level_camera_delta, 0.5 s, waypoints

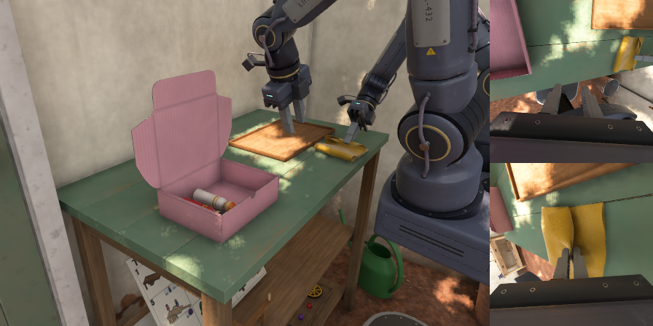R 327 400 1051, -45 71 -54, 45 71 54, 6. L 115 250 778, 26 93 27, 64 -37 67, 33. Base. Camera 427, 0 41 91, 100 0 0

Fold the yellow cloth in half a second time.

R507500507500500500501 L500500500
